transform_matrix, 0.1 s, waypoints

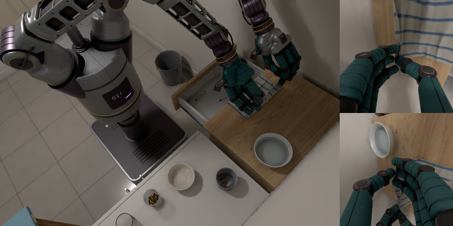R 661 397 276, 65 1 -76, -76 0 -65, 0, tips 0 -19 232, 37 -1 232, 0 9 236, -37 -2 232. L 661 617 277, 65 0 -76, -76 1 -65, 0, tips 0 9 230, 37 -4 232, 0 -18 237, -37 -4 232. Camera 924 -135 1220, -46 22 -86, 65 74 -15
right matrix: 0.009 -0.762 0.647 0.661 -1.000 0.001 0.015 0.397 -0.012 -0.647 -0.762 0.276; gripper: 0.000; thumb: 0.000 -0.019 0.232; index: 0.037 -0.001 0.232; middle: 0.000 0.009 0.236; ring: -0.037 -0.002 0.232
left matrix: -0.008 -0.761 0.648 0.661 -1.000 0.009 -0.001 0.617 -0.004 -0.648 -0.761 0.277; gripper: 0.000; thumb: 0.000 0.009 0.230; index: 0.037 -0.004 0.232; middle: 0.000 -0.018 0.237; ring: -0.037 -0.004 0.232

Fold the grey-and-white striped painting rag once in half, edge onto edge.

right matrix: 0.006 -0.758 0.652 0.612 -1.000 0.002 0.011 0.403 -0.010 -0.652 -0.758 0.245; thumb: 0.000 -0.005 0.227; middle: 0.000 -0.002 0.232
left matrix: -0.007 -0.759 0.651 0.613 -1.000 0.009 0.000 0.625 -0.006 -0.651 -0.759 0.243; thumb: 0.000 0.001 0.227; index: 0.037 -0.003 0.231; middle: 0.000 -0.004 0.231
